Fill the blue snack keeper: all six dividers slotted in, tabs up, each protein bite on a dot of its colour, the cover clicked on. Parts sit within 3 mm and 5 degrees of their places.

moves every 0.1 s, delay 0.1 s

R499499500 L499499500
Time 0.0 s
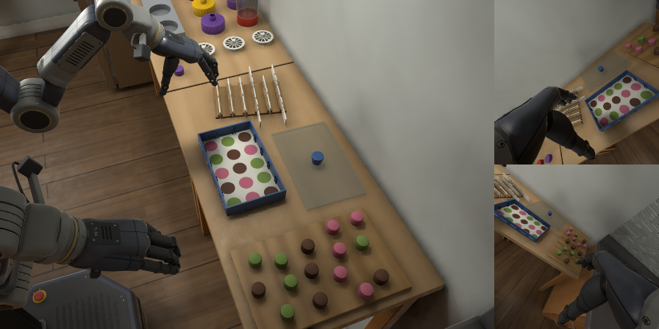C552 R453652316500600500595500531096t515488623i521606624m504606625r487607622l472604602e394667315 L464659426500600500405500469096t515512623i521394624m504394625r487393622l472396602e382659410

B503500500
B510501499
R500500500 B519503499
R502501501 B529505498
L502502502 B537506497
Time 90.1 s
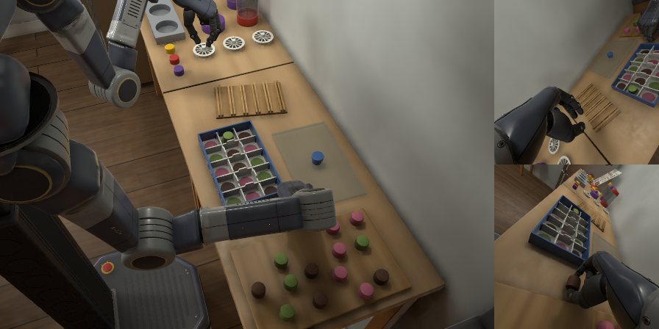C552 R519711371500600500481500598013t515528625i515567625m507544567r490541559l478540553e454666333 L469664476500600500400500506013t515467624i524439626m506439626r490460566l478461559e418668436

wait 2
R499500499
R499500499500500500500
hold
Rt500503499i500497499
R500501500t500501500i500499500
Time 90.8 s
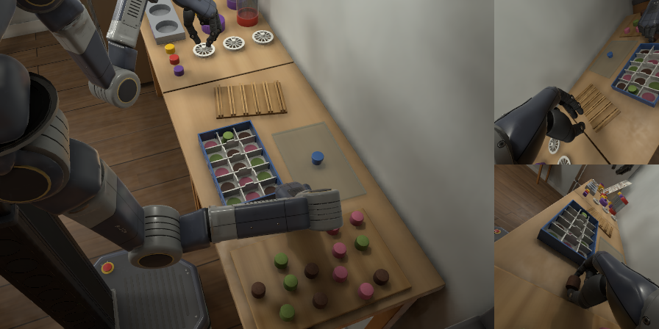C552 R519712371500600500472500596013t515528625i515567625m507544567r490541559l478540553e456666333 L469664476500600500400500506013t515467624i524439626m506439626r490460566l478461559e418668436

Rt500498500i500502500
Rt500497500i500503500
R499495499t500496500i500504500
R499485499t500494500i500505500m500500502r500500502l500500501
R498481499500502499500i500503500m500499505r500500503l500500502
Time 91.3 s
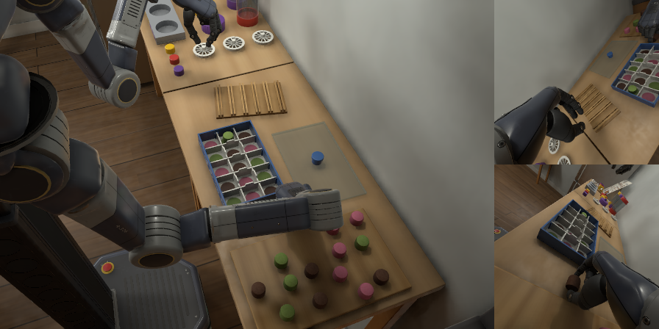C552 R519712371500600500472500596018t515525625i515570625m507544567r490541559l478540553e456665333 L469664476500600500400500506013t515467624i524439626m506439626r490460566l478461559e418668436

R498484500501506497500r500500504
R498491500501513494500m499499505l500500502
R498496500501520490500
R497499500501525487500r500500502l500500502
R496500500500527486500
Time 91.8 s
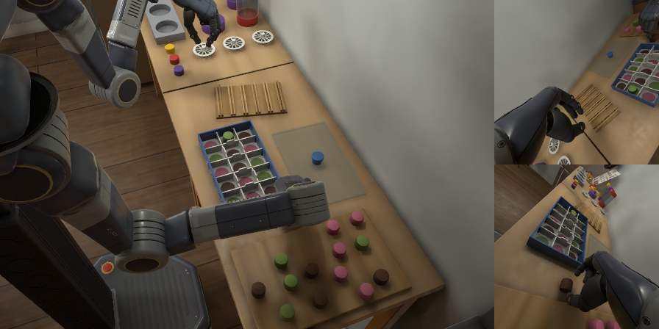C552 R519705371509600500491501600023t515520625i515573625m506543573r490541563l478540556e447668332 L469664476500600500400500506013t515467624i524439626m506439626r490460566l478461559e418668436

R497500500498527486500r500500502l500500502
R497500501497527486500m500501501r500499501
R498500502496528487500r500499501l501499502
R498500502494528487500
R498500503492527488500
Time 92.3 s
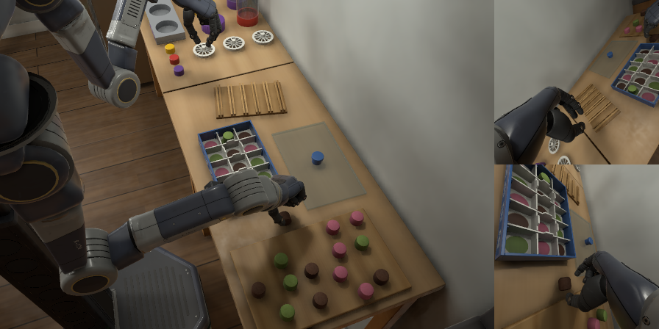C552 R519705371530594485543501590023t515520625i515574625m506543574r490540566l478540559e426670323 L469664476500600500400500506013t515467624i524439626m506439626r490460566l478461559e418668436

R498501504491527489500
R499501504491527489500
R500501503490527490500
R501501503489527492500
R501501502489526493500
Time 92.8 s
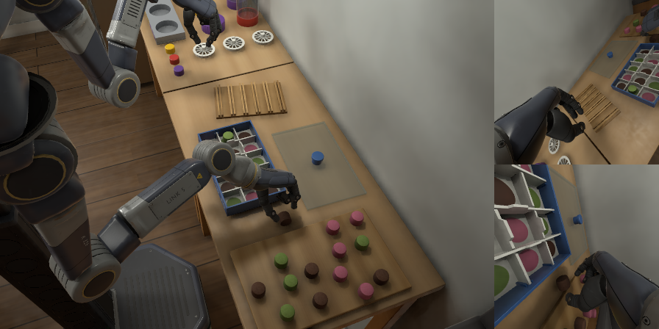C552 R518705371533582453582500558024t515520625i515574625m506544574r490540566l479539560e428671323 L469664476500600500400500506013t515467624i524439626m506439626r490460566l478461559e418668436

R501500501490521495500
R501499500493514497500
R500499500496508499500
R499500499498504500500
hold
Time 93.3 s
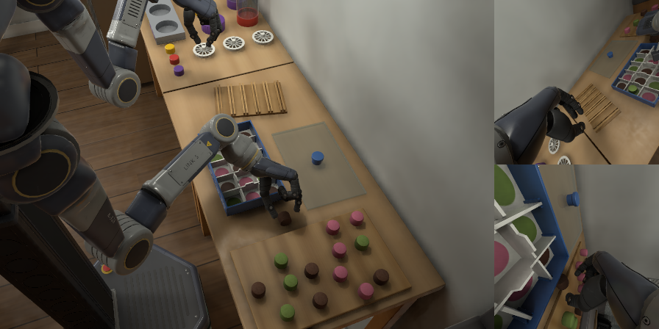C552 R519705372520571432596500528024t515520625i515574625m506544574r490540566l479539560e440670333 L469664476500600500400500506013t515467624i524439626m506439626r490460566l478461559e418668436

hold
hold
R500508500
R500516500
R500516500
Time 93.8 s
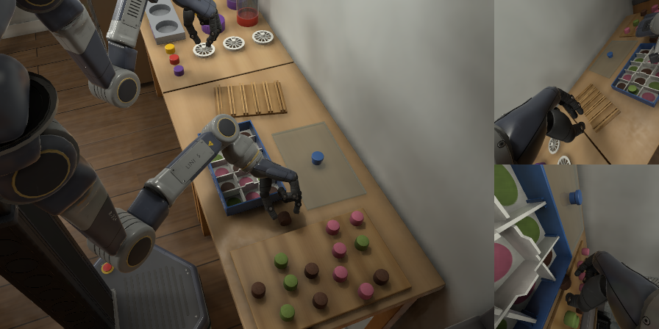C552 R519708372519570432596500527024t515520625i515574625m506544574r490540566l479539560e440669334 L469664476500600500400500506013t515467624i524439626m506439626r490460566l478461559e418668436

R499513500
R499507499
R499502499
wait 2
Rt500505500i500496500
Rt500506500i500495500
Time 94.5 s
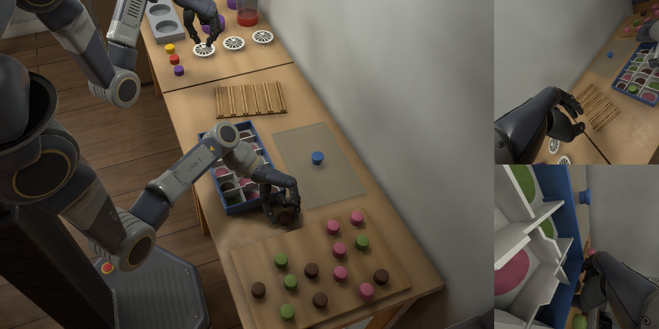C552 R519712372519571432596500527024t515520625i515574625m506544574r490540566l479539560e440669334 L469664476500600500400500506013t515467624i524439626m506439626r490460566l478461559e418668436

Rt500506500i500495500
Rt500505500i500495500
Rt500505500i500495500
Rt500501500i500497500
Rt500504499i500495499m500500499l500500499
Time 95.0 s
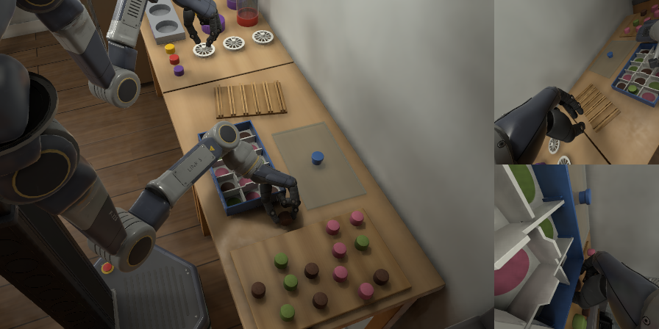C552 R519712372519571432596500527014t515527625i515568626m506544574r490540566l479539560e440669334 L469664476500600500400500506013t515467624i524439626m506439626r490460566l478461559e418668436

Rt501508498i501492498m500500497r500500497l500500497
Ri501493498
Rt501509498i501491498m500500497r500500497
R499498499i501492498m500500497r500500497l501501498
R500489499m500500497l501501498
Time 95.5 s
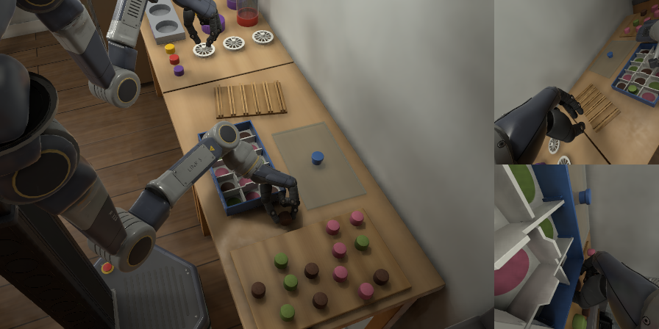C552 R519712372519571432596500527013t515528625i515567625m506544571r491540563l479539557e440669334 L469664476500600500400500506013t515467624i524439626m506439626r490460566l478461559e418668436

R500482499502500500500t500509498m500500497r500500497l500501498
R500484498508500502500
R499490497514501504500m500500497r499501498l500500498
R500494496521501506500
R501496494527501508500
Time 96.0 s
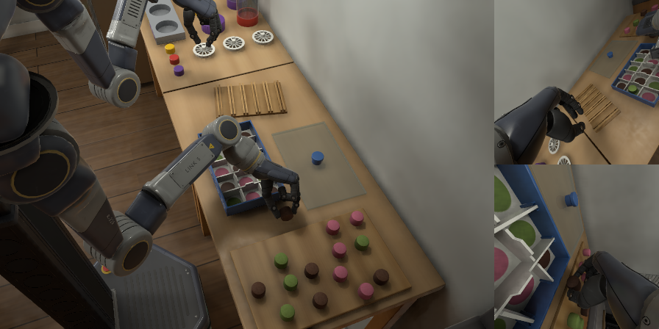C552 R519706372516578440596500526012t515528625i515567625m506544567r490540559l479541554e439670332 L469664476500600500400500506013t515467624i524439626m506439626r490460566l478461559e418668436

R501497494530501508500m500501498r500501499l500501499
R500497494531501508500
R500498493531502508500
R501499493530502507500
R501500494530501507500
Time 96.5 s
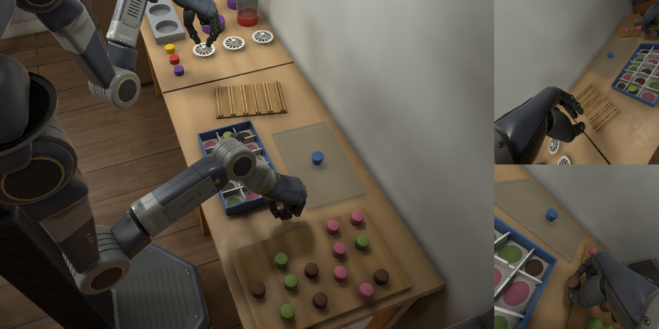C552 R519706371502600491597501524013t515528625i515567625m506545564r490541558l478542552e430671325 L469664476500600500400500506013t515467624i524439626m506439626r490460566l478461559e418668436

R500500494531501508500
R500501495531501508500
R500502495531501507500
R500502496529502506500
R499503497526502505500
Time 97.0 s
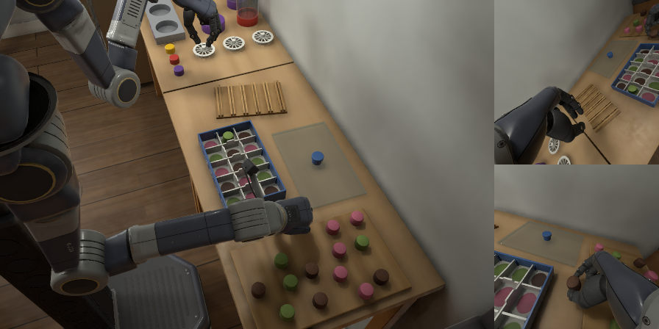C552 R519706370489588547597500522013t514528625i515567625m506545564r490541558l478542552e424670324 L469664476500600500400500506013t515467624i524439626m506439626r490460566l478461559e418668436

R499508498517501503500
R499512499507500502500
R500508500502500501500
hold
hold
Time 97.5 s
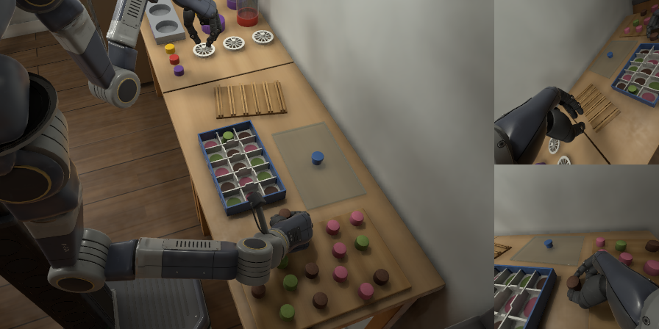C552 R519710370485572568598500521013t514528625i515567625m506545564r490541558l478542552e424670325 L469664476500600500400500506013t515467624i524439626m506439626r490460566l478461559e418668436

hold
Rt502509498r500501499
hold
R498499500
hold
hold
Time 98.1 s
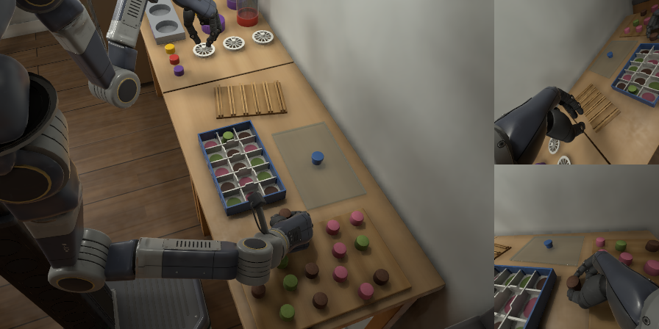C552 R519710370486572568598500521013t515528625i515567625m506545564r490542557l478542552e424670325 L469664476500600500400500506013t515467624i524439626m506439626r490460566l478461559e418668436

R499500500
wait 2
R499502499
R499505499
R500505499
R500504500
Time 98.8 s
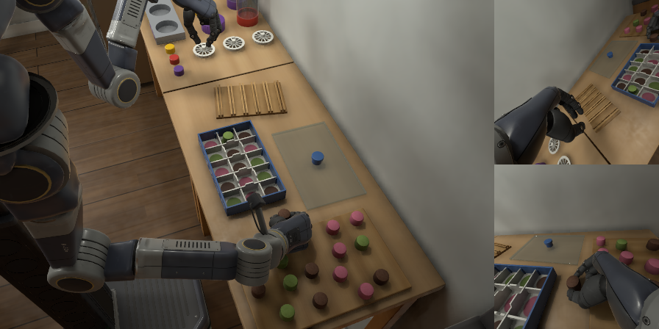C552 R519711370485572568598500521013t515528625i515567625m506545564r490542557l478542552e424670325 L469664476500600500400500506013t515467624i524439626m506439626r490460566l478461559e418668436

hold
hold
hold
Rt500504499i500496499
Rt500499500i500499500
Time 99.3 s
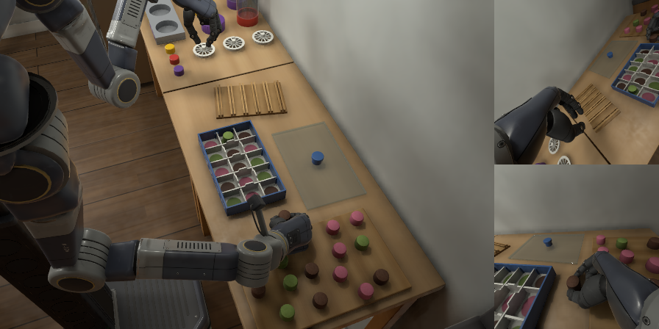C552 R519712370486572568598500521013t516528625i515567625m506545564r490542557l478542552e424670325 L469664476500600500400500506013t515467624i524439626m506439626r490460566l478461559e418668436

Rt500498500i500501500
Rt500497500i500503500
Ri500503500
Rt500498500
Rm500499504r500500502l500498502
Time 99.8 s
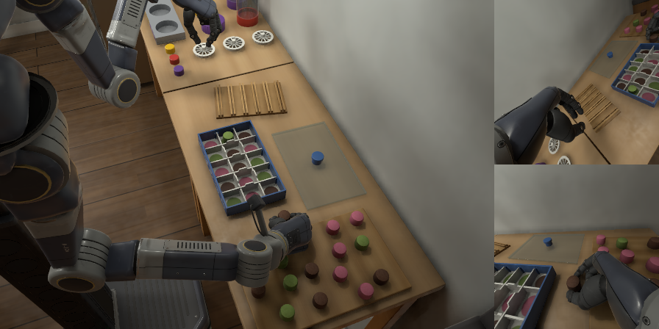C552 R519712370485572568598500521018t515524625i515570626m506545564r490542557l478542552e424670325 L469664476500600500400500506013t515467624i524439626m506439626r490460566l478461559e418668436

Rm500499507r500497504l500499503
Rm500499507r500498506l501497504
Rm500500505l501498503
R499498499m500500503r500501503l501499503
R499496499m500500502r500500502
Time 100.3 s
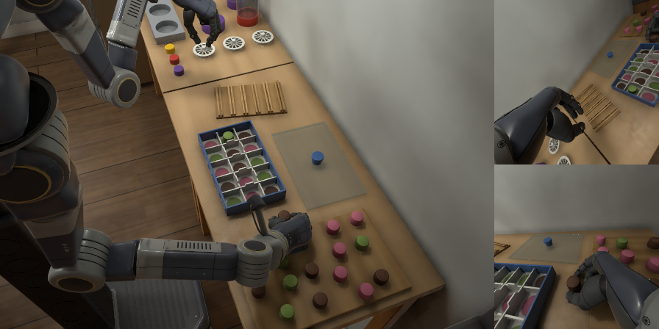C552 R519712370485572568598500521018t515524625i515571626m506544572r490540563l479538557e424670325 L469664476500600500400500506013t515467624i524439626m506439626r490460566l478461559e418668436

R499491499m500500502r500500502
R499483500r500500502l500500501
R499481500498502499500l500500501
R498485500495505498500
R497492501490510498500
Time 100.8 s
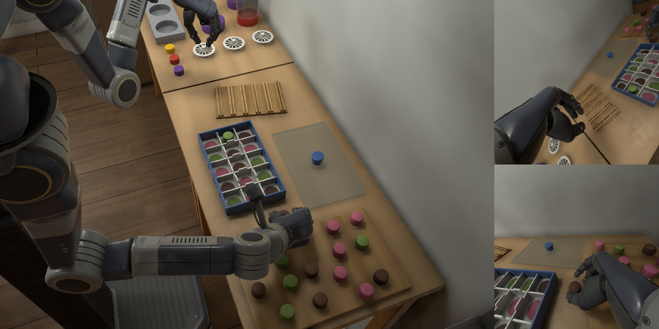C552 R519705370488574566598500518018t515524625i515571626m506543574r490540566l479539559e423670324 L469664476500600500400500506013t515467624i524439626m506439626r490460566l478461559e418668436

R497498502486515498500
R497500502483518498500
R497500503483518499500
R499499502483518499500
R500500501486515500500
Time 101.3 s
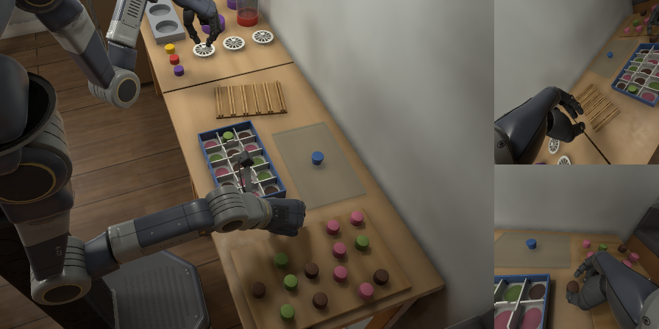C552 R518705371506590544599499489018t515524625i515571626m506543574r490540566l479539559e417669320 L469664476500600500400500506013t515467624i524439626m506439626r490460566l478461559e418668436

R500499500490511500500
hold
R500500499498502500500
hold
hold
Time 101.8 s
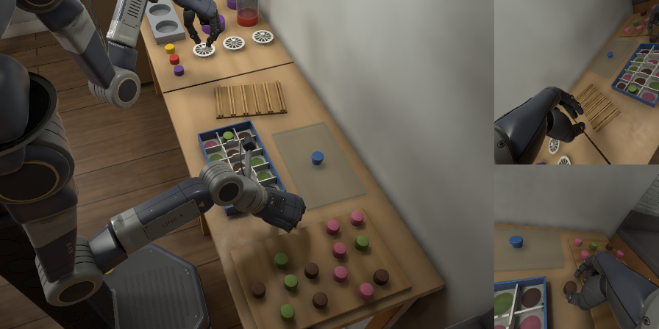C552 R519705371511595531597496476018t515524625i515571626m506543574r490540566l479539559e420670320 L469664476500600500400500506013t515467624i524439626m506439626r490460566l478461559e418668436

R499505499t500498500i500501500
R499509499
R499510499
R500508499
hold
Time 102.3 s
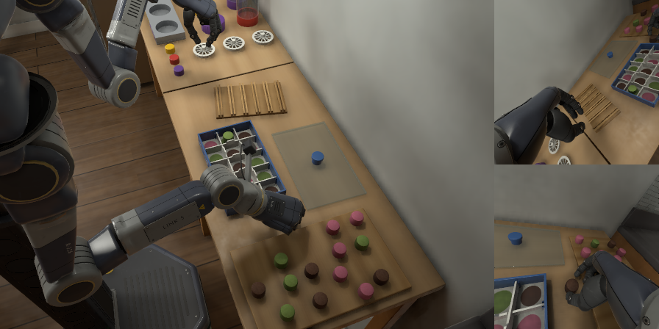C552 R519709371511595531597496476021t515522625i515571626m506543574r490540566l479539559e420670320 L469664476500600500400500506013t515467624i524439626m506439626r490460566l478461559e418668436

hold
R499500500
hold
Rt500506500i500495500
hold
R499499499t500506500i500494500
Rt500506500i500494500
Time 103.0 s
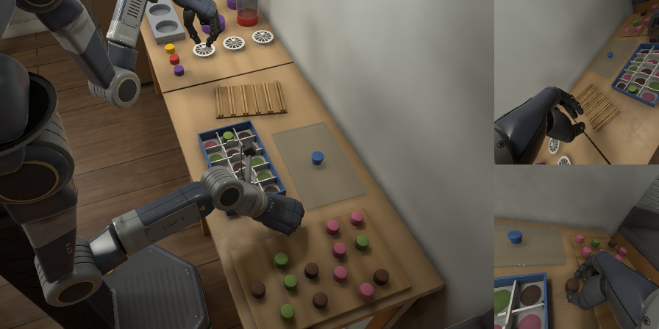C552 R519710371511595531597496476015t515526625i515568626m506543574r490540566l479539559e420670320 L469664476500600500400500506013t515467624i524439626m506439626r490460566l478461559e418668436

Rt500502499i500497499
Rt500503499i500497499m500500499r500500499l500501499
R499498500m500500498r500500498
R499490500m500500497l500501498
R499480500r500500498
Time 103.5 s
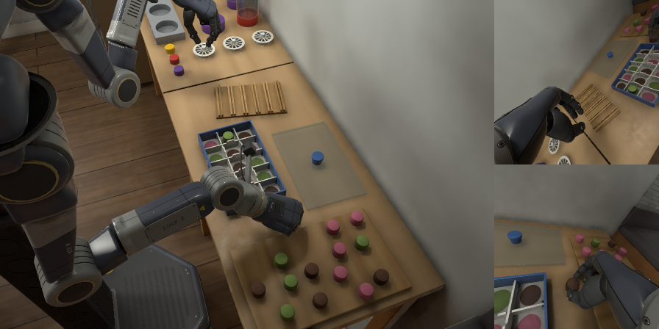C552 R519710371511595531597497476013t515527625i515566626m506544573r490540565l479539558e420670320 L469664476500600500400500506013t515467624i524439626m506439626r490460566l478461559e418668436

R499475499
R499474502
R495474513500501500500
R489477526500503500500
R484484540500504500500
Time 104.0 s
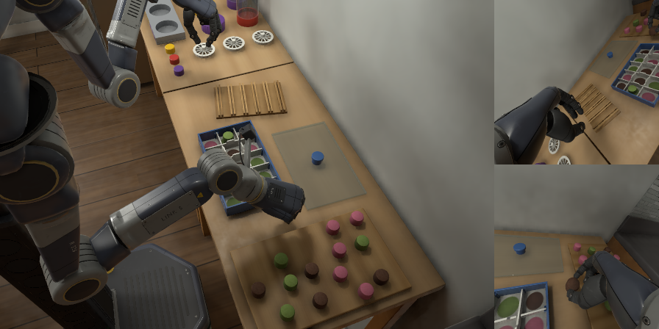C552 R518697373511594531597496476013t515527625i515566626m506544571r490540563l478540557e423670321 L469664476500600500400500506013t515467624i524439626m506439626r490460566l478461559e418668436

R481492550500505500500
R480497554500505500500
R480499554500504500500
R479499554500504501500e525496532
R479499554501505501500
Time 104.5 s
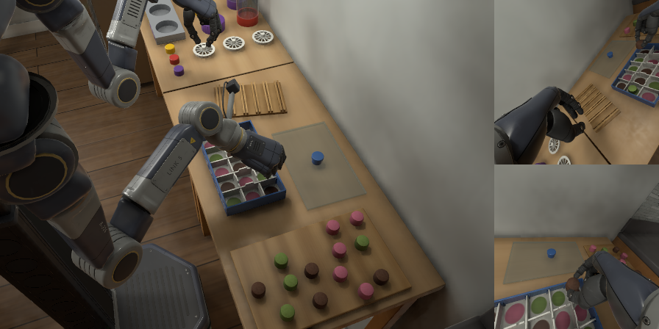C552 R509693400514595529594496467013t515527625i515566626m506544571r490540563l478540557e437670329 L469664476500600500400500506013t515467624i524439626m506439626r490460566l478461559e418668436

R479499554501505500500
R480500553500504500500
R481503549500504500500
R483507541500503500500
R489513524500502500500
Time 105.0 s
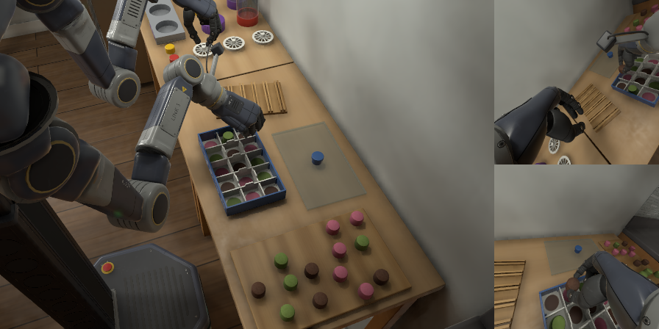C552 R498693430517595528591496459013t515527625i515566626m506544571r490540563l478540557e447664351 L469664476500600500400500506013t515467624i524439626m506439626r490460566l478461559e418668436

R496515509
R499510500501500501500
hold
hold
hold
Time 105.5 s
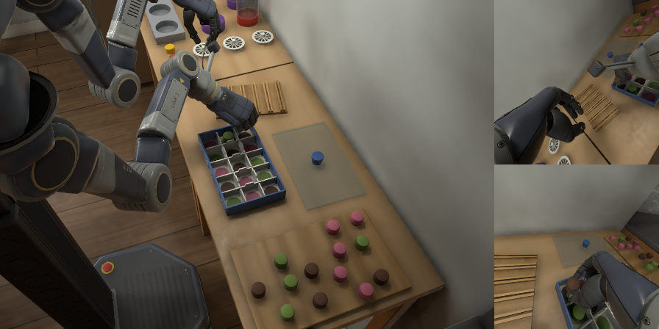C552 R496699436517595528590497457013t515527625i515566626m506544571r490540563l478540557e447661357 L469664476500600500400500506013t515467624i524439626m506439626r490460566l478461559e418668436

hold
hold
hold
R500499498
hold
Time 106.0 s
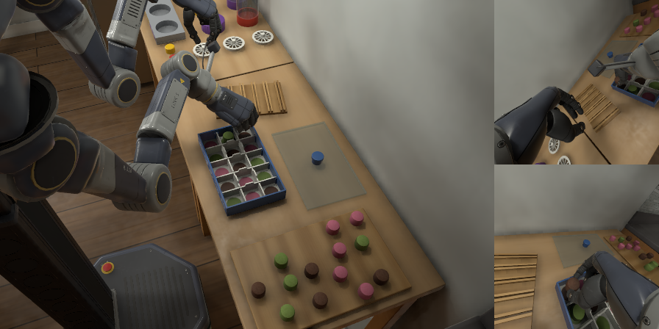C552 R496699436517595528590497457013t515527625i515566626m506544571r490540563l478540557e447661357 L469664476500600500400500506013t515467624i524439626m506439626r490460566l478461559e418668436

hold
hold
R499506499
R498513499
R498518498
R499518499
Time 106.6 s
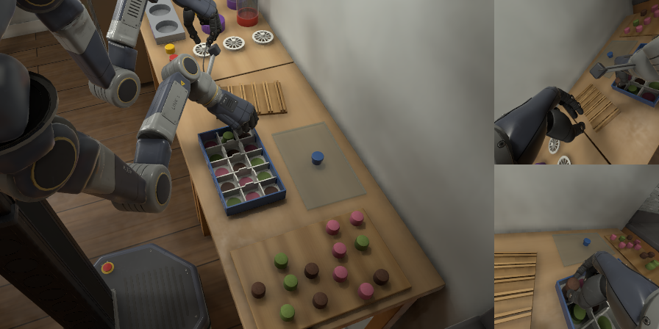C552 R495702436517595528590497457013t515527625i515566626m506544571r490540563l478540557e447662357 L469664476500600500400500506013t515467624i524439626m506439626r490460566l478461559e418668436

R499513499
R499507499
hold
hold
hold
